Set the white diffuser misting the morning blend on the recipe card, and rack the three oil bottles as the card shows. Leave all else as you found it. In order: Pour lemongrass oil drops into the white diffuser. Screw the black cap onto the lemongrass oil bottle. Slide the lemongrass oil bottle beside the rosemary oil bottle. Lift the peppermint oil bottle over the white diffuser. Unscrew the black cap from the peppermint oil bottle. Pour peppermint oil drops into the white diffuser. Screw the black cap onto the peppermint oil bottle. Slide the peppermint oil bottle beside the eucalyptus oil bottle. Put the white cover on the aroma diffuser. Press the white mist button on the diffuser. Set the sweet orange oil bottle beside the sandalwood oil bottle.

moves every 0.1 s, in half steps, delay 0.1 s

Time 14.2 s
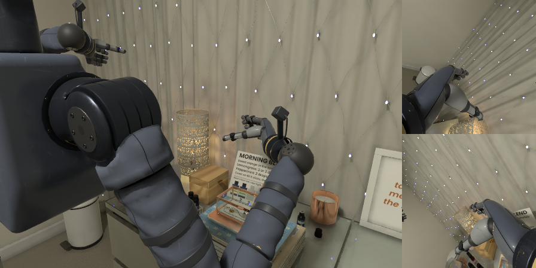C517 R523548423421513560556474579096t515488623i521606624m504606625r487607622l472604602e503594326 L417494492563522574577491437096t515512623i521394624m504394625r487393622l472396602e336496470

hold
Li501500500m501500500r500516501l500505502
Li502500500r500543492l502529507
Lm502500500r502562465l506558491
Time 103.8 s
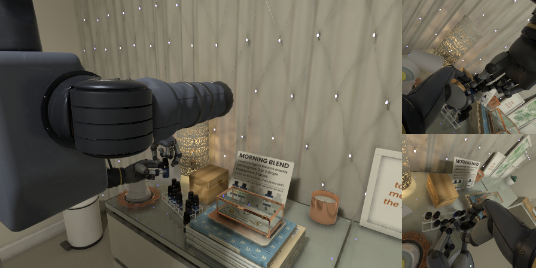C517 R466586452498600501600502495038t515520624i524573625m506573625r490540566l478539559e507525409 L464594452598507484484501401018t514471624i523437625m506437625r490457556l478458551e353560471

Rt500504500i500496500m500495500
Rt500503500i500496500
Rt500503500i500496500m500496500
Rt500503500i500496500m500495500
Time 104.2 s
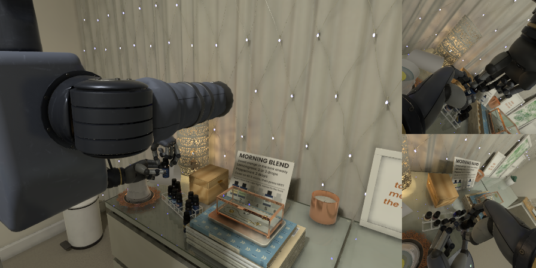C517 R466586452498600501600502495029t515525624i524568625m506568625r490540566l478539559e507525409 L464594452598507484484501401018t515470624i523437625m506437625r490457556l478458551e353560471

Rt500503500i500496500
Rt500504500i500496500m500495500
Rt500504500i500496500m500495500
Rt499504500i500496500m500495500
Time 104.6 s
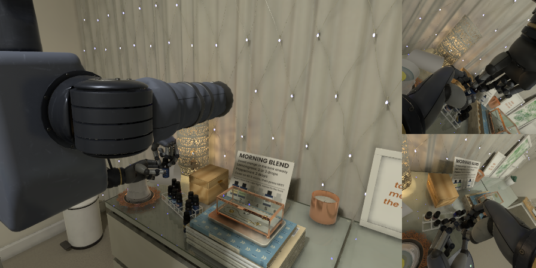C517 R466586452498600501600502495020t516528624i524564625m506563625r490540566l478539559e507525409 L464594452598507484484501401018t515470624i523437625m506437625r490457556l478458551e353560471

Rt499504500i500495500m500495500
R498500500t500504499i499498499m500498499
Rt502515495i498494497m500493496r500501498l501500498
Rt503525491i498489496m499489494r500500497
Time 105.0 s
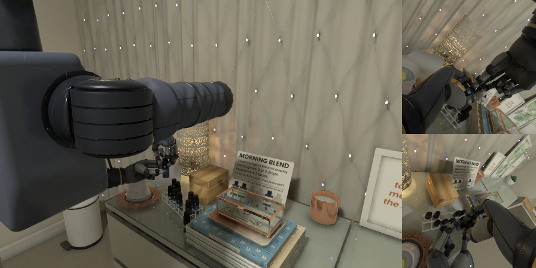C517 R466586452498600501600502495016t515530624i524562625m506561626r490540566l478539559e507525409 L464594452598507484484501401018t515470624i523437625m506437626r490457556l478458551e353560471

Rt503526490i498487496m499487494l501500497
Ri498486495m499486494r500500497
Rt503525490r500500497l501500497
hold
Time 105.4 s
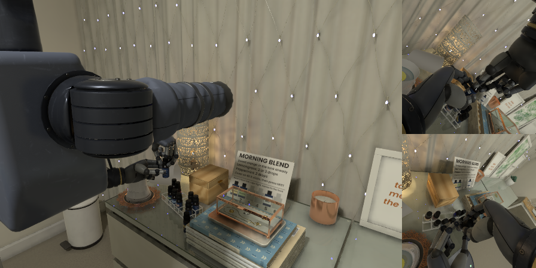C517 R466586452498600501600502495013t515533624i524561625m506561625r490540562l479539556e507525409 L464594452598507484484501401018t515470624i523437625m506437626r490457556l478458551e353560471

Rr500500497l500500498
Rl500500498
hold
Rr500501498l500501498
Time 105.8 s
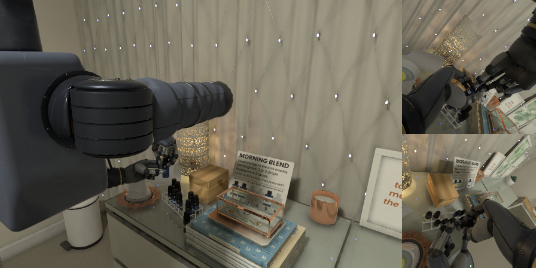C517 R466586452498600501600502495013t515533624i524561625m506561625r490540559l479539553e507525409 L464594452598507484484501401018t515470624i523437625m506437626r490457556l478458551e353560471

hold
Lt502473490i498514495m500513494
Rr500501499l500501499
R500500500500498500500
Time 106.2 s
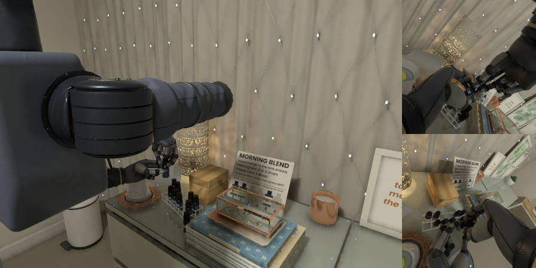C517 R466586452498600501600502495013t515533624i524561625m506561625r490541557l479540552e507525409 L464594452598507484484501401018t515470624i523437625m507437626r490457556l478458551e353560471

R500500500500482500500
R500500500500464500500r499501499l500501499e516474493
R500498498500456500500e520458489
R500498498502454500500
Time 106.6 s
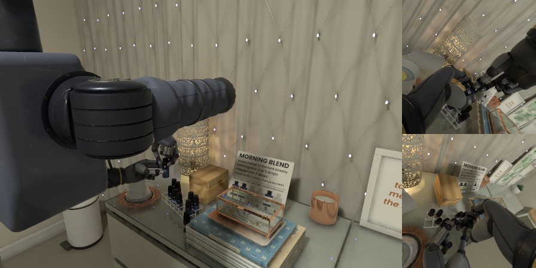C517 R466586452498600500599502513013t517532624i524561625m505559625r490542556l478541551e508523408 L464594453598507484484501401018t515470624i523437625m507437625r490457556l478458551e353560471

R500500500502454500500
R500500500500458500500t498522491m500490495r500501499e521482486
R498500500500474500500t497525490i498486495m500490495
R498500500500490500500t495525490r500501500
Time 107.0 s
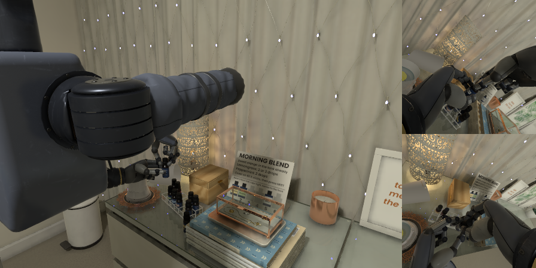C517 R466586452498600500590502544012t521533624i524561625m505557624r490543556l478542551e513517405 L464594453599507484484501401018t515471624i523437625m507438625r490457556l478458551e353560471

hold
Rt494525490 Li499513496m499511496
R500500500502496500500
R500500500502476500500
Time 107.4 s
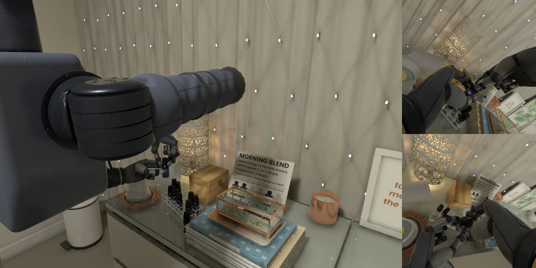C517 R466586452498600500589501546012t520533624i524561625m505558624r490543556l478542550e513516405 L464594453599507484484501401018t515471624i523437625m507438625r490457556l478458551e353560471

R500500500500460500500t493525490
R500498500500470500500
hold
R498500500500496500500t491525490m501492496
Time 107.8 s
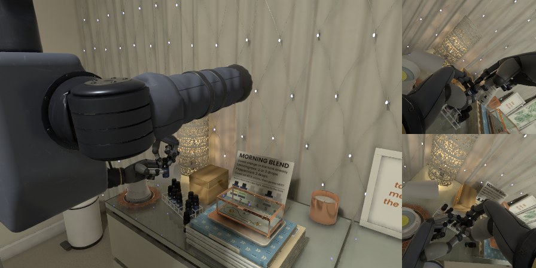C517 R466586452498600500579501562011t521533624i524562625m505557624r490543556l478542550e517515402 L464594453599507485484501401018t515472624i523438625m506439624r490457556l478458551e353560471

hold
R498500500500494500500t490525489
R500500500502476500500e517488487
R500500500502460500500t489525489
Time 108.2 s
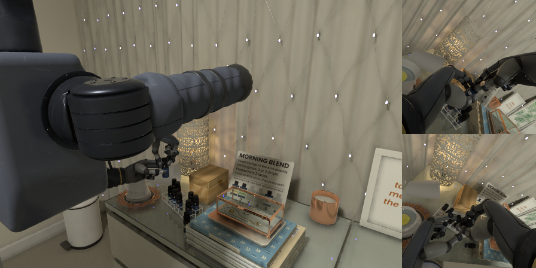C517 R466586452499600500576501566012t521533624i524561625m506557624r490543556l478542550e517515402 L464594453599507485485501401018t515472624i523438625m506439624r490457556l478458551e353560471

R498500500500468502500
hold
Rt501522491i497489496m499484494 Lt503481493i499511497m499510496
Rt509520493m499480492 Lt502494498i499506498m500502500r500500501
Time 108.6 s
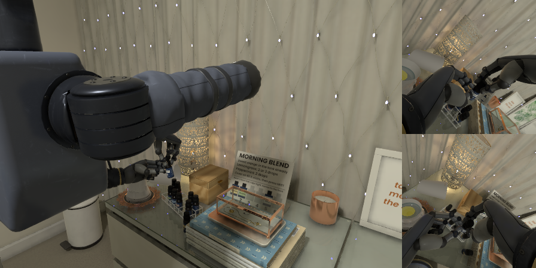C517 R467586452499600500563501578010t503536621i524557624m507565626r490543556l478542550e521513399 L464594452598507484484501401000t515454619i523444623m506447622r490457556l478458551e353560471

Rt513520493i498493497 L502498498t501504502i500501500m500499501r500500502l501501501
Rt514521493 L496498499t500507504i500500501r500501503l501501502
L488498500m500500501l500500502
Rt514523492 L477496502t501509504i500497501m500497502r500501502l501501503
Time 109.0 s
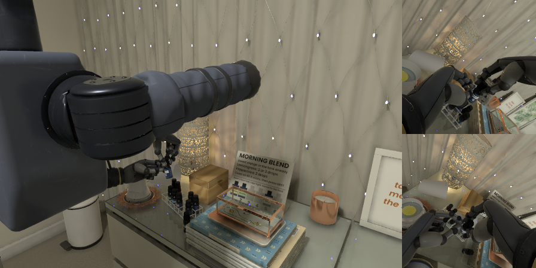C517 R466586452498600500562501578011t505534622i524557624m508563626r490543556l478542550e521513399 L463594453598507484484501401000t515454620i523444624m506445623r490458558l478459552e352560471

L469496503t500512504i500495501m500495502r500501504l501501504
L464498506t500520503i501485501m500484501l500501503
Rt506525490i497488496m498485493 L464498506t500522502i501481501m500480501l501502503
L475498504r500500502l500501503
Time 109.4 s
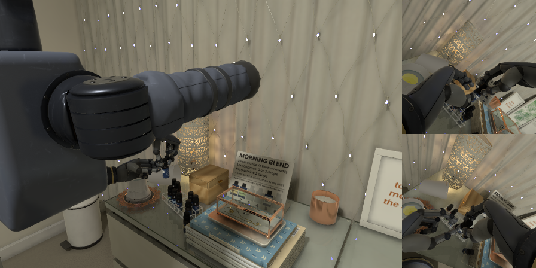C517 R466586452498600500563501578013t516532624i524560625m507560625r490543556l478542550e521513399 L456594454598507484484501401020t515470624i523435626m506435625r490459562l478460556e346557470

Rt502526490i497487495m498487494 L485500503t500510500r500500502
L494500501r500500502
Lr500500502l500500501
hold
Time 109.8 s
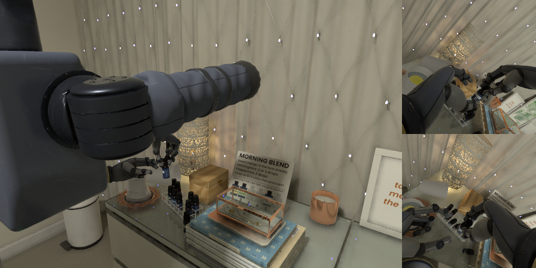C517 R466586452498600500563501578012t516532624i524560625m505559625r490543556l478542550e521513399 L453593454598507484484501401045t515483625i524423626m506423626r490459564l478461559e342555469

hold
R500498500504500501500 Lr500500501
R502498500510500502500t501518494i498491497m500491496
R502498500513500504500m500492496
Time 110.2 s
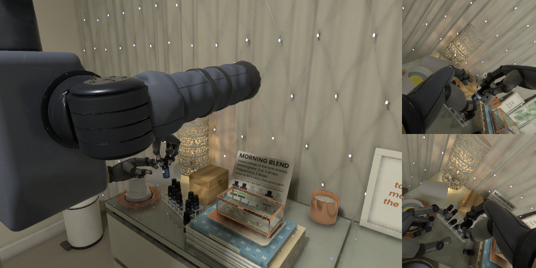C517 R466586452498600502563500578012t516532624i524560625m505559625r490543556l478542550e521513399 L453594454598507484484501401046t515484625i524423626m506423626r490459566l478461559e342555469

R500498500515500507500
R500498500513498504500t500518494
R500498500511500504500
R500498500
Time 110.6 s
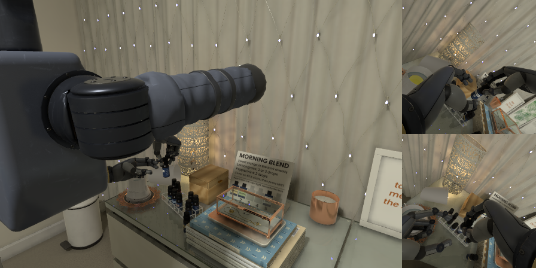C517 R466586452494599512562494578013t515532624i523560625m505559625r490543556l478542550e524515397 L453593454598507484484501401046t515484625i524423626m506423626r490459566l478461559e342555469

R500498500502500500500
hold
hold
L508500499
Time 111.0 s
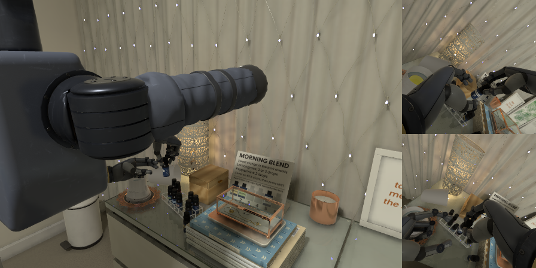C517 R466586453493599514563493578013t515532624i523560625m505560625r490543556l478542550e524515396 L453593454598507484484501401046t515484625i524423626m506423626r490459566l478461559e342555469

L518500499500500498500t500499500i500502500m500501500
L529500497t500498500i500501500
L536500494498498498500t500496500i500503500m500504500
L536500494t500493499i499505499m500504499r500500499
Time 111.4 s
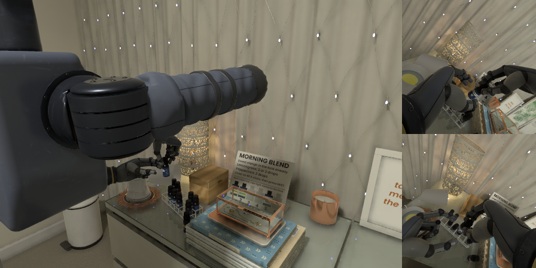C517 R466586453493599514563493578013t515532624i523560625m505560625r490543556l478542550e524515396 L458593454599506484484501401044t515483625i524424626m506424626r490459566l478461559e346557470

L531502496t500497500i500505500m500504500r500501500e533512508
Re500494500 L523502498t500496500i500507500m500505500
L514500499t500497500m500505500r500500501
Lt500496500i500507500m500505500
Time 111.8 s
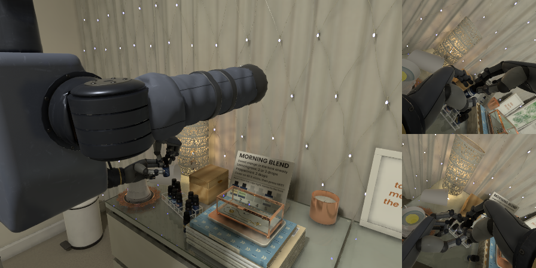C517 R466586453493599514563493578013t515532624i523560625m505560625r490543556l478542550e524515396 L464594453599505485485500401034t515478624i524430626m506429626r490460566l478461559e352560471

L500500498t500496500i500507500m500505500
Lt500496500i500507499m500505500
Lt500496500i500501499m500505500
Lt500496500m500505500
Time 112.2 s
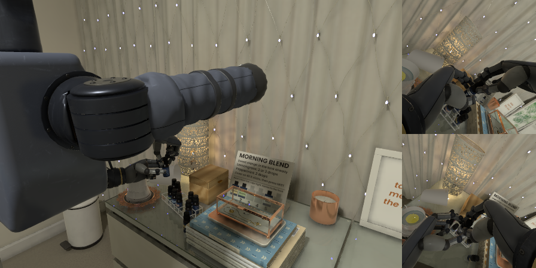C517 R466585452493599514563493578013t515531624i523560625m505559625r490543556l478542550e524515396 L465594453599505485485500401022t515473624i524437626m506436626r490460566l478461559e353560471

Lt500496499i499505499m500502499
Lt501486496i498511498m500507497r500500497l501499498
Lt502476491i498516495m500512494
Lt502473490i498517494m500513494r500500497l501499497
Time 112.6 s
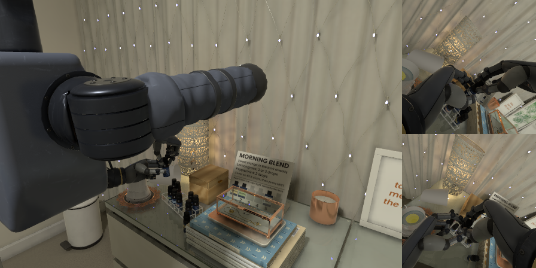C517 R466586452493599514563493578013t515531624i523560625m505559625r490543556l478542550e524515396 L465594453599505485485500401020t515472624i524437626m506437626r490460565l479461558e353560471

Lt503473490i497518494m499514494r500500497
Rt501521492i498490496m501491496 Lr500500497l501500498
Rt502524491i498489495m500489495 Lr500500497l500500498
R500500500t501518494i499491497m500492497 Lr500500497l500500498
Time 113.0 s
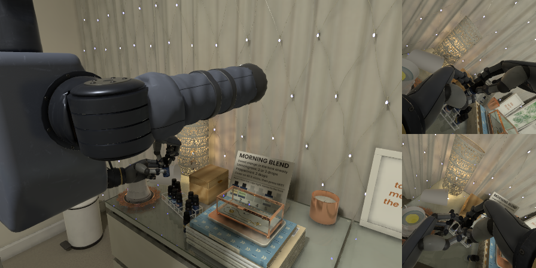C517 R466586452493599514563493578013t515531624i523560625m506559625r490543556l478542550e524515396 L465594453599505485485500401018t515471624i523438626m506438625r490460562l479460555e353560471

Rt500506498i500497499m500497499
R500500500t500499500i500501500m500501500 Lr500499497l500499498
Rt500498500i499502500m500502500
Rt500497500i499504500m500503500
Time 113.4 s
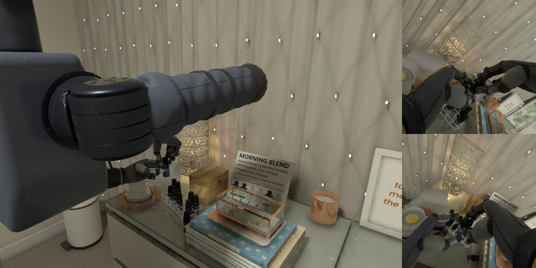C517 R466586452493599514563493578016t515530624i524561625m505560625r490543556l478542550e524515396 L465594453599505485485500401018t515471624i523438626m505438625r490459558l479460553e353561471

Rt500496500i500504500m500504500 Lr500499498l500499498
Rt500490500i500510500m500512500r500498503l500498504
Rt500492500r500499503l500499503
Rt500495500i500507500m501507500r500498507l501498506 Lr499498499
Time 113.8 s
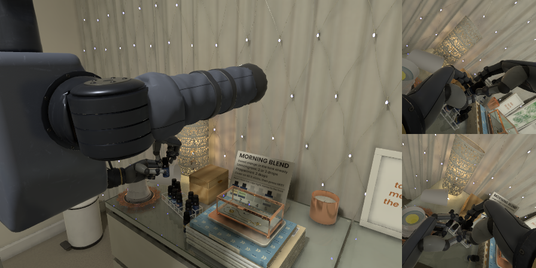C517 R466586453493599514563493578031t515523624i523569625m505569625r490542558l478541552e524515396 L465594453599505485485500401018t515471624i523438626m505438625r490458556l478458551e353561471

Rm501502500r500500504l501499503
R500500500498506500500r500500503l500500502
R500498500491534503500r500500502l500500502
R500498502487566504500r500500502e449516544
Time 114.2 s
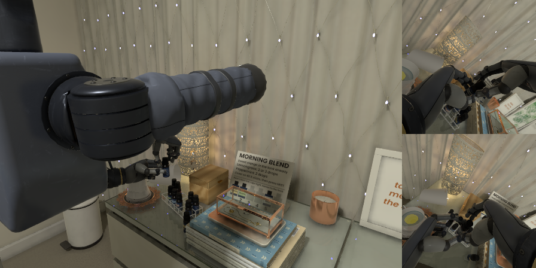C517 R466586452494599513567494574038t515520624i523573625m506573625r490541562l478540556e524515397 L465594453599505485485500401018t515471624i523438626m505438625r489457556l478458551e353561471

R497498504486580501500r500500502
R497500504484582499500t500504500i500497500m500496500r500499502l501500502e441520544
R498502502484584499500i500496500m500495500r500499502
R500502500486578498500t500504500m500495500
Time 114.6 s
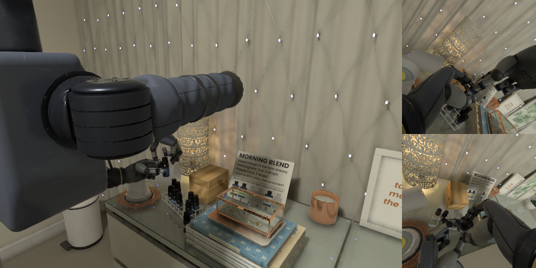C517 R466585453498600505597501524035t515522624i523572625m506571625r490541565l479539559e512519406 L464594453599505485485500401018t515471624i523438626m505438625r489457556l478458551e353560471

R500502500492548497500t500504500i500496500m500495500
R500500500i500496500m500495500 Lt502472490
Rt500503500m500495500
Rt500503500i500496500m500495500
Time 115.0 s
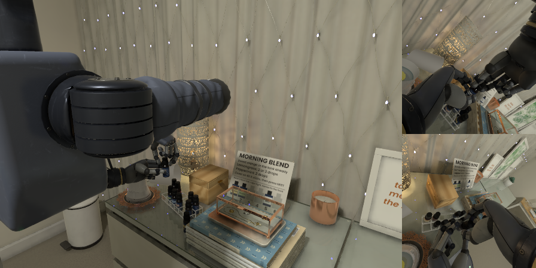C517 R466586453500600500600500495025t515526624i523567625m506565625r490540566l479539559e505524410 L465594453599505485485500401018t515471624i523438626m505438625r489457556l478458551e353560471

Rt500504500i500496500m500495500
Rt500504500m500498500
Rt500501500i500496500m500500499
Rt500499500i500496500m500501499
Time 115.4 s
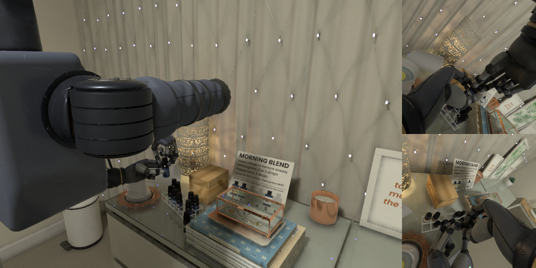C517 R466586453500600500600500495018t515529624i523563625m506562626r490540566l479539559e505524410 L465594453599505485485500401018t514471624i523438626m505438625r489457556l478458551e353560471

hold
Ri500496500
Rt500509498i500498499m500497499r500500499l500500499
Rt501514496i499495498m499494498r500500497l500500497
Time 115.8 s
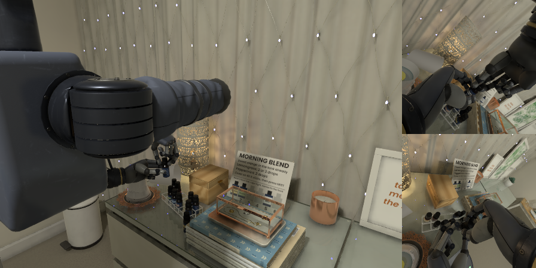C517 R466586453500600500600500495018t515528624i524559626m507563625r490540566l479539559e505524410 L465594453599505485485500401018t514472624i523438626m505438625r489457556l478458551e353560471

hold
Rt501514496i499494498m499493497r500500497
Rt501516495i499492497m500491496r500500497l501501498
Rt501517495l501501498
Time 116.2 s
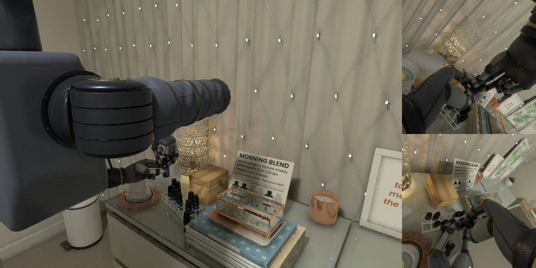C517 R466586453500600500600500495014t515531624i524559625m506562625r490540563l479539557e505524410 L465594453599505485485500401018t514472624i523439626m505438625r489457556l478458551e353560471

Ri498492497m500490496r500500497l501501498
Rr500500497l500500498
Rl500500498
Rt501513496i499494498m500493497
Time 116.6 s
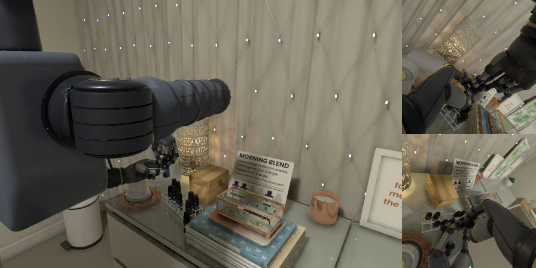C517 R466586453500600500600500495013t515532624i523558624m506562625r490540559l479540554e505524410 L465594453599505485485500401018t514472624i523439626m505438625r489457556l478458551e353560471

Rt500504499i500498499m500498499r500500501l500500501
Rt500499500i500501500m500501500 Lt505472489i498516494
Rt500498500i500502500m500502500
Rt500497500i500503500m500503500
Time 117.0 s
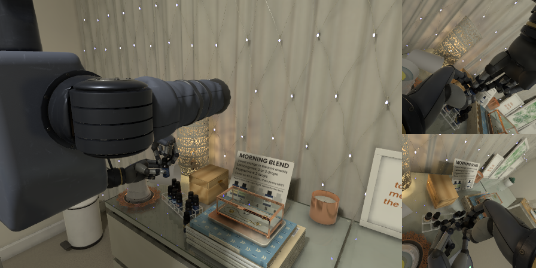C517 R466586453500600500600500495016t515530624i523560625m506563625r490540560l478540554e505524410 L465594453599505485485500401018t514472624i524439626m506438625r489457556l478458551e353560471

Rt500496500i500504500m500504500
Rt500495500i500509500m500505500r500500502l500500502
Rr500501503
Rr500500504l500500503
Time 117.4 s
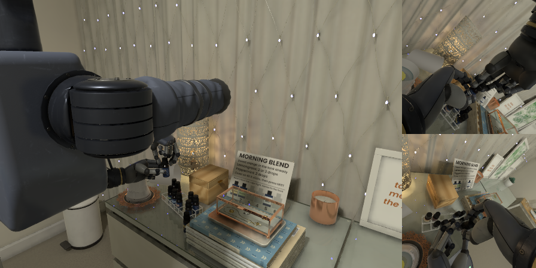C517 R466586453500600500600500495027t515525624i523566625m506568625r490540561l478540555e505524410 L465594453599505485485500401018t515472624i524439626m506438625r489457556l478458551e353560471

Ri500502501m500501501r500501503
Rr500500502
R501500496r500500502l500500501
R499500494t500503501i500496500m500496500l501499502
